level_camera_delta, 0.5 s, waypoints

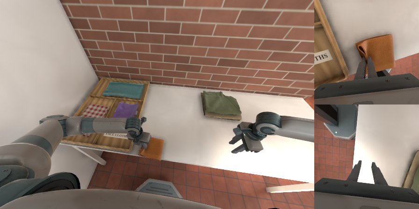R 423 637 222, 0 100 0, 14 0 99, 39. L -85 749 268, 13 99 -3, 96 -13 -26, 8. Base. Head 8 50. Camera 1577, 0 77 64, 100 0 0

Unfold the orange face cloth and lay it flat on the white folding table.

R500500500500499501500 L508472498502500509497 B500501500
